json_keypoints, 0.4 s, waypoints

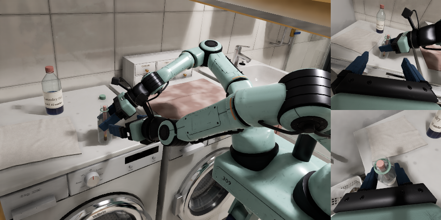R 339 -499 81, 73 -25 -64, -32 -95 0, 49. L 322 -357 147, 8 -92 -38, -100 -9 0, 94. Camera 660 251 582, -55 -69 -48, -81 58 9
{"right": {"points": [251.7, -469.6, 157.8, 350.2, -466.5, 81.2, 328.5, -531.6, 81.4]}, "left": {"points": [312.5, -246.2, 191.7, 265.8, -362.1, 146.6, 378.9, -351.9, 146.4]}}

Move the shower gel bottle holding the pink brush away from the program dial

{"right": {"points": [252.1, -469.0, 162.2, 348.5, -470.7, 84.9, 329.6, -527.2, 85.6]}, "left": {"points": [312.4, -246.2, 191.7, 265.4, -361.8, 146.2, 379.0, -352.0, 146.7]}}
